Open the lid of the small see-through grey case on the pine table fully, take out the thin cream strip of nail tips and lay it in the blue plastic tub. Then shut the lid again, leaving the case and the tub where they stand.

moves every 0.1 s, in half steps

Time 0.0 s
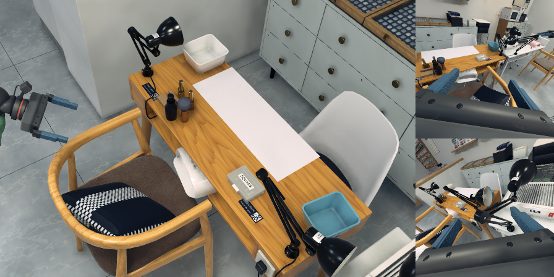C553 R586768315523538590595512470110e549811160 L409762461593536496494505400110e318839395

R500498497 L500496497
L516494499502504504500
L540488503508512509500
L567482508512520514500
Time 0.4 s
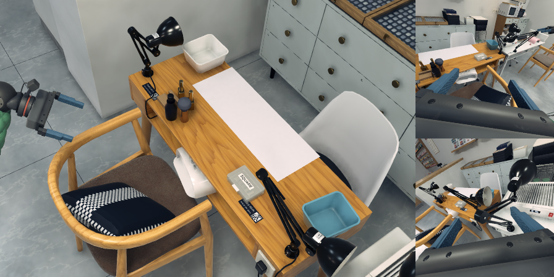C553 R586768315523538590595512470110e549811160 L415761462591540492488508401110e318836398

L582478511514526518500
L592476514517528520500
L595474514520528520500
L589476512518526519500e520390580
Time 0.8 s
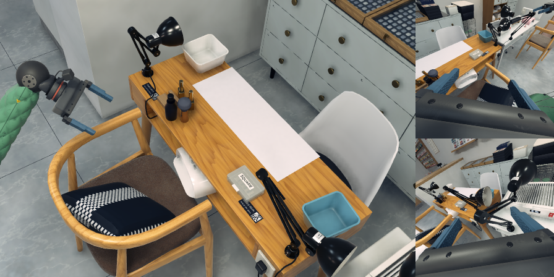C553 R586768316523538590595512470110e549811160 L432757465583552481469515406110e319816415

L582476511515524516500e526394572
L573478510514522515500e525396564
L560482507512518514500e512396551
L544486505510512510500e500406537
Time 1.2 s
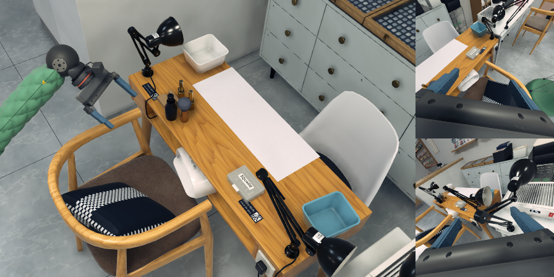C553 R586768316523538590595512470110e549811160 L447754467573564474453519414110e322795427

L539486504507512508500e503410532
L538486503507512508500e513422530
L538486506507512508500e536446529
L541490506507512508500
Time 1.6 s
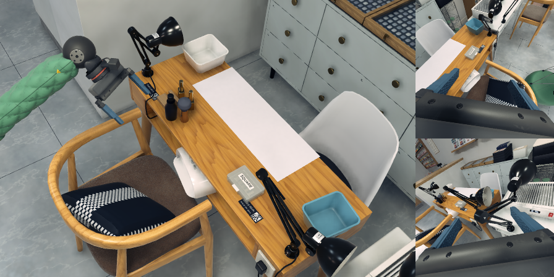C553 R586768315523538590595512470110e549811160 L456752469565570471443520420110e323779433

L544490505507514508500
L546488505508514509500
L548486503508516509500
L556486502506520512500
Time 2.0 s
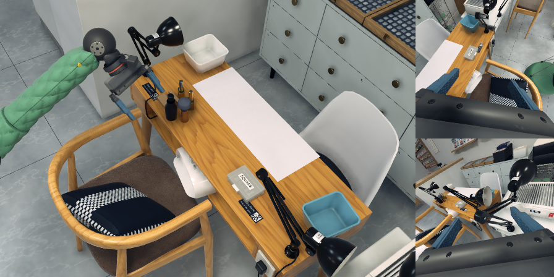C553 R586768316523538590595512470110e549811160 L466751471557576468433520429110e340779438

L566486505506524515500
R500498497 L576486505505528516500
L582488501502532517500
L578492499497534518500e638466509
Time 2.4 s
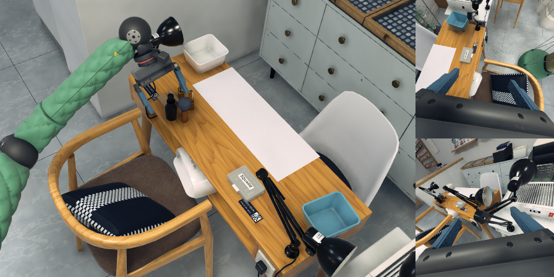C553 R586768316523538590595512470110e549811160 L482749472539582458417512445110e367777442

L575496494492534517500e614440508
L564498491489532514500e581418508
L554500488486528512500e560406507
L542504487482526511500e552406504
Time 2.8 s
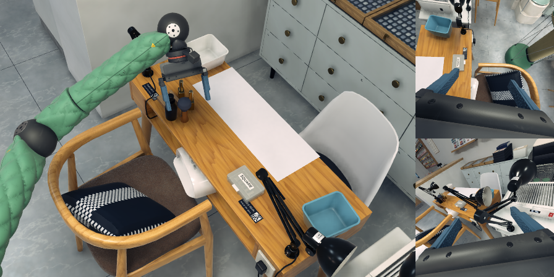C553 R586768315523538590595512470110e549811160 L495750471520581444407498465110e384761444

L534508485480524510500e546410499
Re502506511 L529512484478522509500e548414496
R500498497 L526514482480518507500e552418494
L523516482481514508500e551426488
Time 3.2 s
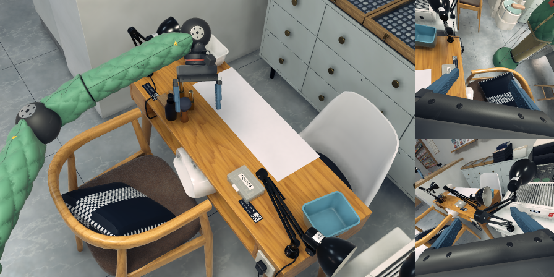C553 R586768315523538590595512470110e548811160 L501752468506573432403489479110e390743444

L524522481482514507500e559434484
L538542479482514507500e581454478
R500498497 L551568476486512505500e597480478
L558588476494504501500e582506481
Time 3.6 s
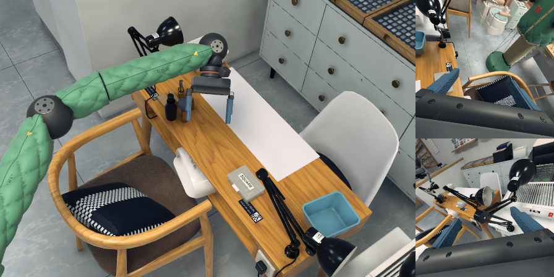C553 R586768315523538590595512470110e548811160 L510763464495563423402482491110e401732441

L556596479505494496500e556526489
L549598484515484494500e530536497
R494494498 L548602486522480491497e516536499
L543596492526476489500
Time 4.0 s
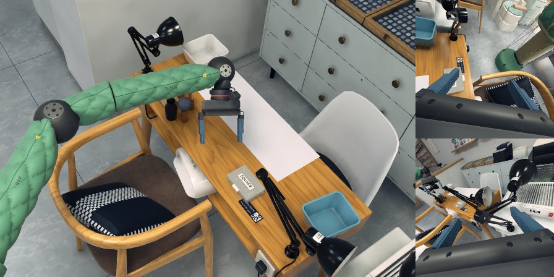C553 R586768315523538590595512470110e548811160 L521785461506571430403488479107e404737441

R498498499 L542594494530474487497
L538586496530474487500
L535584496530474487500
L535584496531474488500e493520502
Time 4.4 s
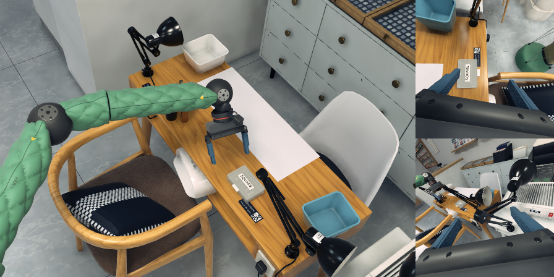C553 R586768315523538590595512470110e549811160 L529803461524582448408502461106e398741443

L534580498530474487500e499514502
L536580499530474487503
R500498497 L531574498528476489500
L527560498523480490500
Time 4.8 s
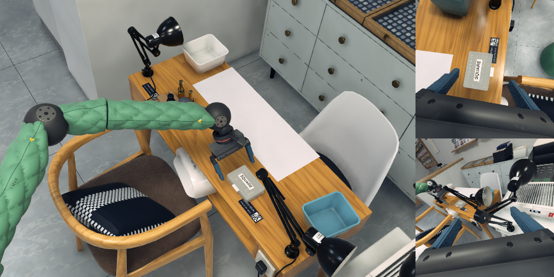C553 R586768316523538590595512470110e549811160 L535818461536588468415516449109e396743443

L520540497516486492495
L508520499
hold
hold
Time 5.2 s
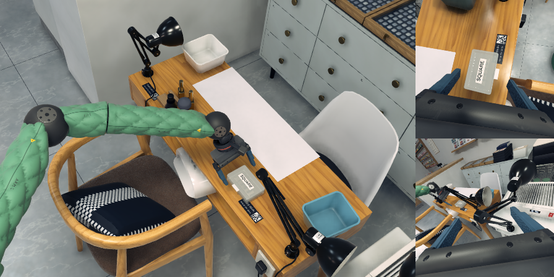C553 R586768315523538590595512470110e549811160 L538824461541588476419522445104e395744443

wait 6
L498494496
hold
hold
hold
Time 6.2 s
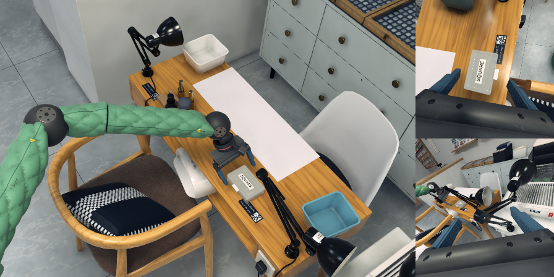C553 R586768315523538590595512470110e548811160 L538824460541588476419522445104e395744443

L512518494
L526540489
L530550487
L524544491e551524488
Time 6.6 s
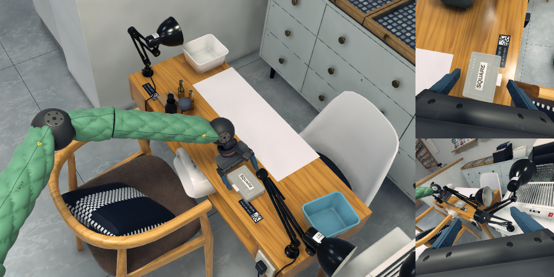C553 R586768315523538590595512470110e549811160 L542831459540588476419522446104e400747442

R497496498 L515534494e543520490
L508524496e532522491
L501514498503498500500
hold
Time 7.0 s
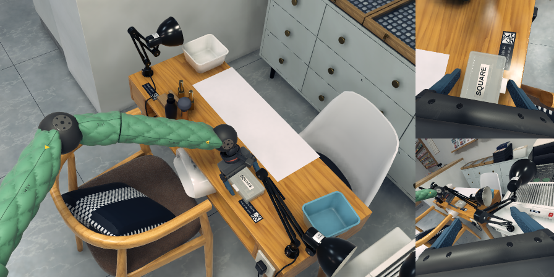C553 R586768315523538590595512470110e549811160 L544837458541588476419522445104e404749442

L500496500500500500500
hold
hold
L500496497500500500475
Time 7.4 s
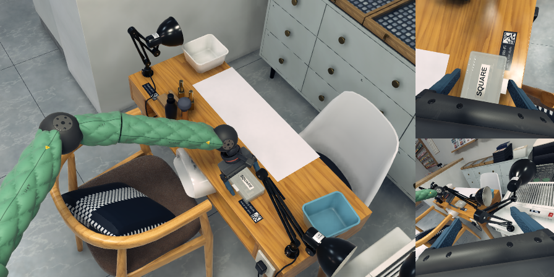C553 R586768315523538590595512470110e549811160 L545837459541588476419522445104e404749441

hold
hold
hold
hold
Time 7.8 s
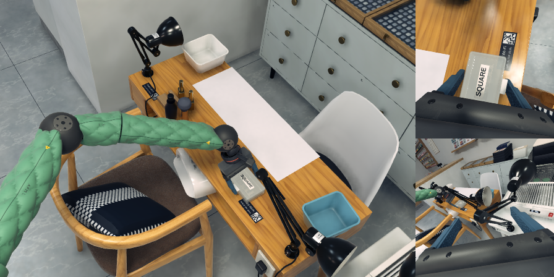C553 R586768315523538590595512470110e549811160 L545837458541588476419522445087e404749441

L495496496494500508500
L495496496490500517500
L496492495484500525500
L497490498480500530500
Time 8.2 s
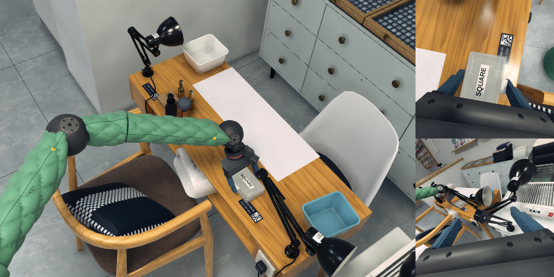C553 R586768315523538590595512470110e549811160 L544835458530590469418508444087e409749440

L498488499478500533500
L500486500478500533500
L500488500481500528500
L500490500487500520500
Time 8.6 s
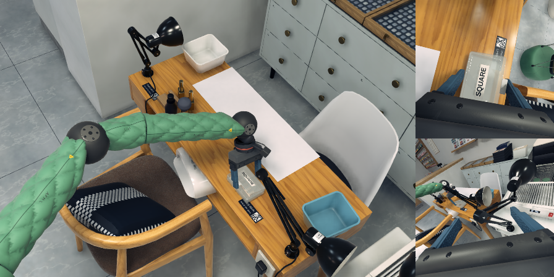C553 R586768315523538590595512470110e549811160 L545833458511589456419483445087e423751435

L498494499494500511500
L497498498498500506514
L496498499
R497496500 L497500500500500500500
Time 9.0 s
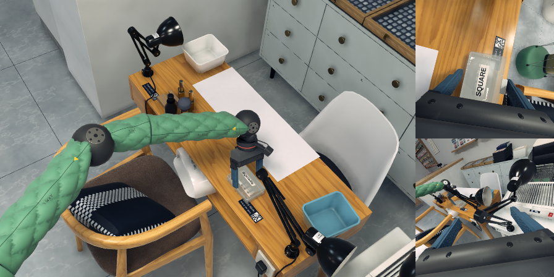C553 R586768315523538590595512470110e549811160 L545832458508589454419479445102e427751434

hold
L498496499501500498500
L496492499506500492500
R497496498 L496488499513500482500
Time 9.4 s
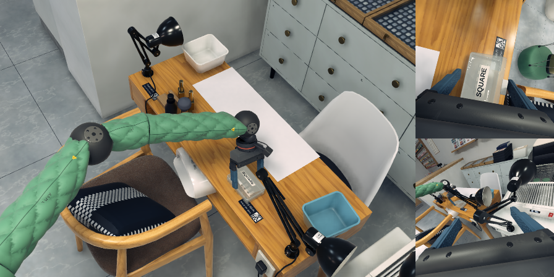C553 R586768315523538590595512470110e549811160 L545832458510589456419482445101e425751434

L494484501518500473500
L496482499521500468503e449486522
R497498500 L494482501522500467500
L496484499522500467493
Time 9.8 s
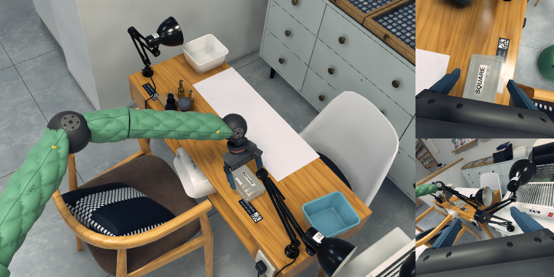C553 R586768315523538590595512470110e548811160 L544829458531590470418510444104e411746440

L494490498522500467500
L494488498522500467486
R498496499 L494488495521500466500
L492488494521500466494
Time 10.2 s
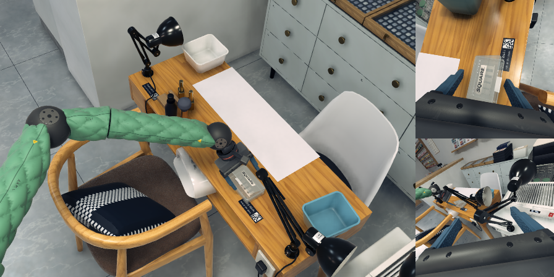C553 R586768315523538590595512470110e548811160 L544828458549585483422534447090e396745443

L491490496522500467500
L494490495522500467491
L494488495521500468500e468502503
L495482496519500472479
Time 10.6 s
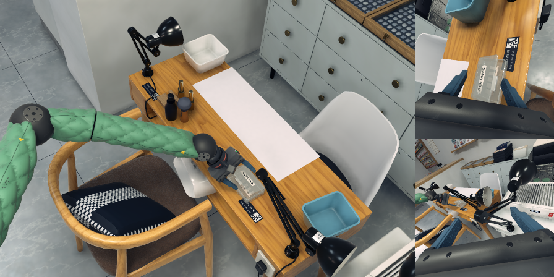C553 R586768315523538590595512470110e548811160 L542826458570572496435561456066e385745445

L504462501
L512452507502500497487
L522450511493500510500
L524462515488500519495
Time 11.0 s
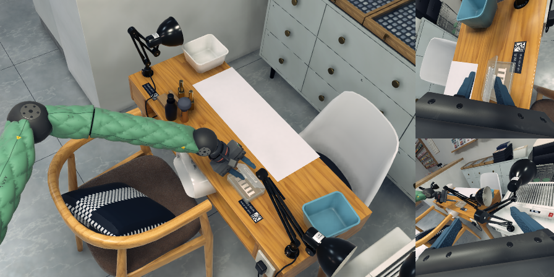C553 R586768315523538590595512470110e549811160 L545818460570572496435561456037e385743445

L531468518485500524500
L536472522485500524500
L541480526483500522500
L546486529483500522500
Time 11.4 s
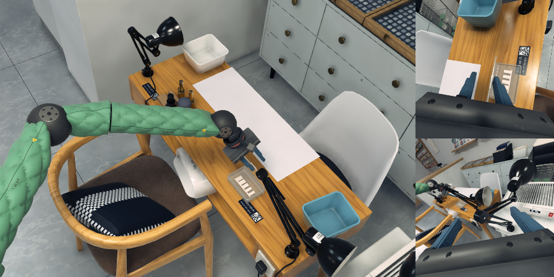C553 R586768315523538590595512470110e549811160 L553814465557581487426544450037e398742443

L547494530484500525500
L544500528485500524500e629514462
L535506524488500519500
L528506519492498514500
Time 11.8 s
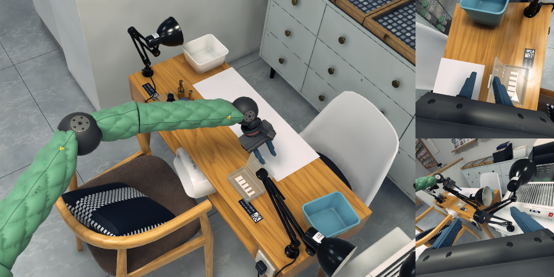C553 R586768315523538590595512470110e549811160 L561814470545587479421529446037e418743437

L513504510496498509500
R497496500 L503498502
hold
hold
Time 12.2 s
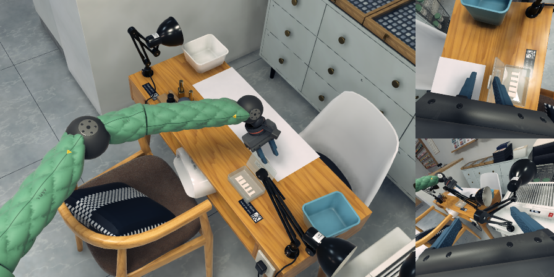C553 R586768315523538590595512470110e549811160 L563815472542588477420524445037e424744435

L490472497499500502500
R498498499 L476450492498498506500
L446448482496496512500
L417472470495496516500
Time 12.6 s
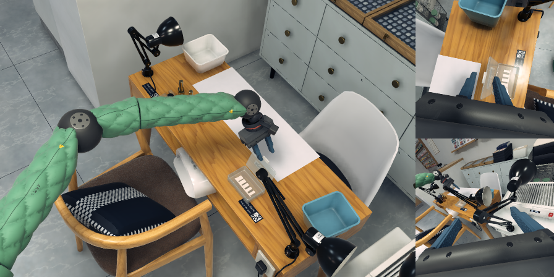C553 R586768315523538590595512470110e548811160 L556808469537590477420518443037e419740436

L407506470496498519500
R497496500 L415540476498500523500
L444574488498500523500e520524497
L470594500499500522500e542536487
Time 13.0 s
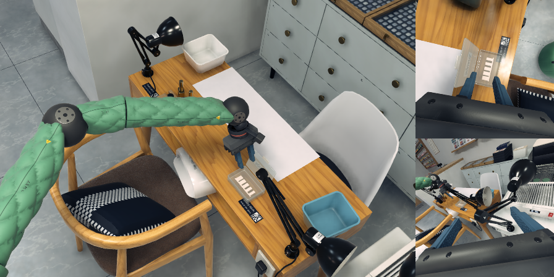C553 R586768315523538590595512470110e548811160 L543815465526594475418507443037e410738440

R501498498 L484600501503500520500e558542483
L490586500510500517500e558538483
L494572495515500514500e552532484
R495496496 L497558498514500511500e549524482
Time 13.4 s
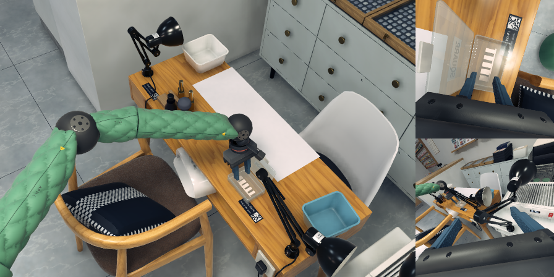C553 R586768315523538590595512470110e549810160 L541834466514597480418500443037e417743438

L498546496
L498530499503502502500
R499496502 L497514500
L498502499
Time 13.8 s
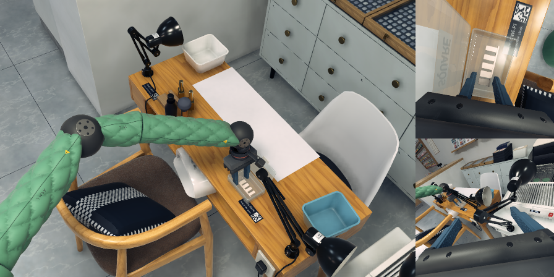C553 R586768315523538590595512470110e548811160 L541841466511598484418500443037e420745436

hold
R498498499
hold
L500498497
L500496497500500500481
hold
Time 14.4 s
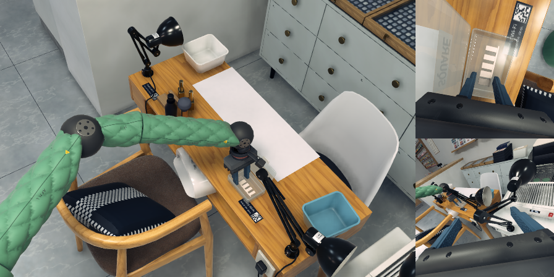C553 R586768315523538590595512470110e548811160 L541841466511598484418500443037e420745436

hold
hold
L498490499
L496466499495500496500
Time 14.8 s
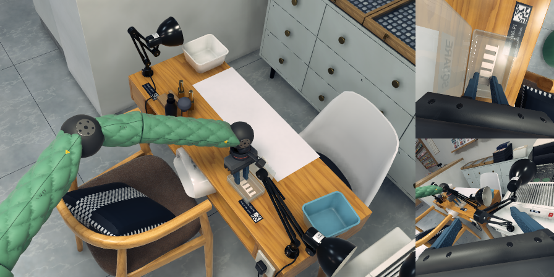C553 R586768315523538590595512470110e548811160 L541841465511598484418500443026e420745436

L497436500489498492500
L498408503482496487500
L503392502481496486500e493488502
L516386502479490484500e501488498
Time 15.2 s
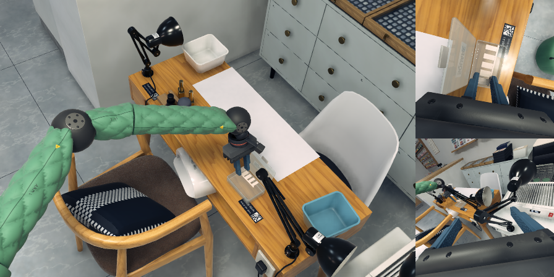C553 R586768315523538590595512470110e548811160 L541828466517596476419500442026e414741439

L532388501480484483500e514488495
L554406501484476485500
R498498499 L580426500488470489500
L601454498494466495500
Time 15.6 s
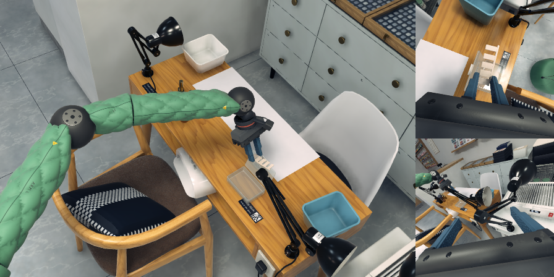C553 R586768315523538590595512470110e548811160 L552806466532589468429500430026e417738437

L608478496498464499500
R500496497 L609492484503462500500
L599496472504460501500
L590498450504458501500e588494453
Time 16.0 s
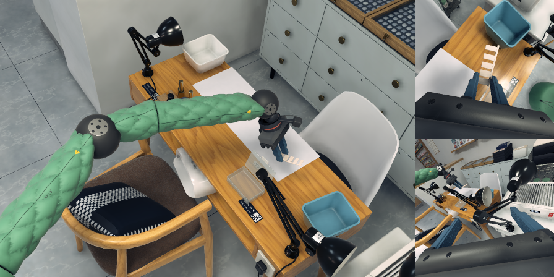C553 R586768315523538590595512470110e549811160 L574803464539589476450499414026e434737429

R496496499 L578500433504460501500e570486457
L562502421506462499500e554478465
L556508409504462498500
L549510404504462498500
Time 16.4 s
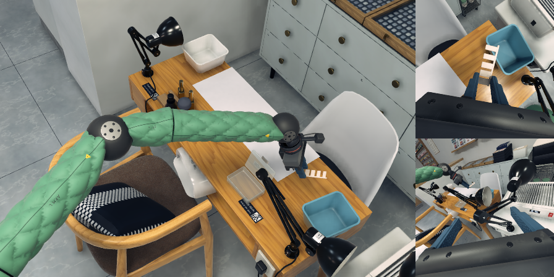C553 R586768315523538590595512470110e548811160 L588805449544589491476502403026e442729424

L548510403503464500500
L544508408503466500500
L543506410503466500500
R496496499 L532504427503472500500
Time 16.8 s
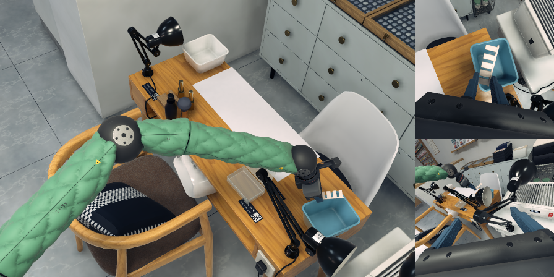C553 R586768315523538590595512470110e549811160 L599807429545589504500504400026e452720416

R496496499 L524500445501480498500
L509500472501490498500
L500498490500496500500
R496496502
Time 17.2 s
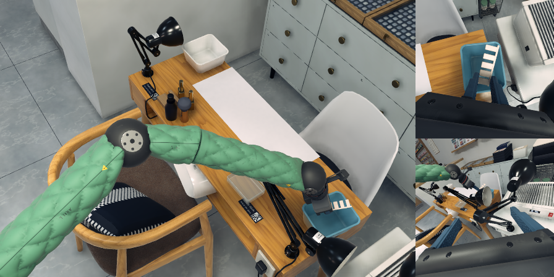C553 R586768315523537590595512470110e549811160 L602808422545589509510505401026e456717411

hold
L497502500
L500528497501498508500
L502558497503496520500
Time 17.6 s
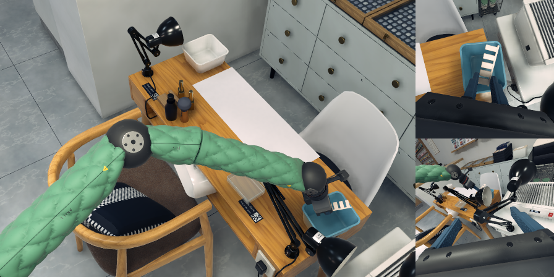C553 R586768315523538590595512470110e549811160 L602810422543590509510505401026e458718410

R498498499 L505590494506496529500e574606455
L502604497506494532500
L500604497504494531500
L500578497505496526500
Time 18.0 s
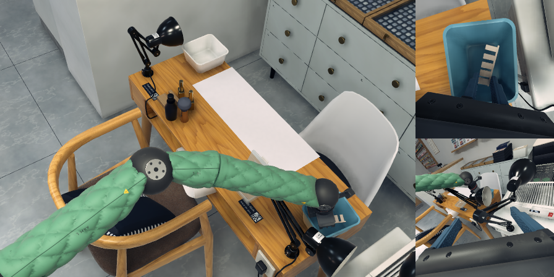C553 R587768315523538590595513470110e549811160 L604831421522597513512510401026e471735401

L497554498506496519500
R494494501 L497536498503498512500
L496516499
L496504499500500503500
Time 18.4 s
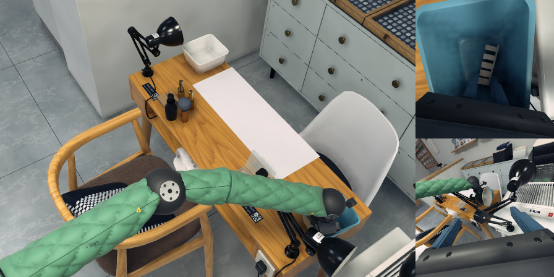C553 R586768315523537590595512470110e549811160 L604840421512598515512513402026e477744394

hold
hold
R497498500 L497498500501500498514
L497498500501500498511
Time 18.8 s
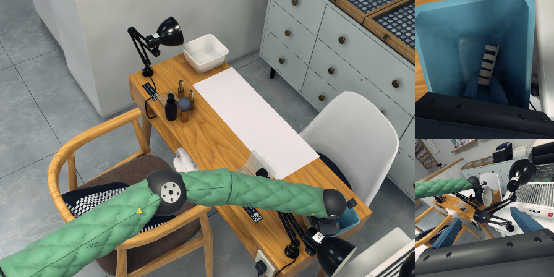C553 R586768315523538590595512470110e549811160 L604840420511598515512514402026e477744394

L496496499500500500500
R497496500
L496492499498500499500
L497468500499500492500
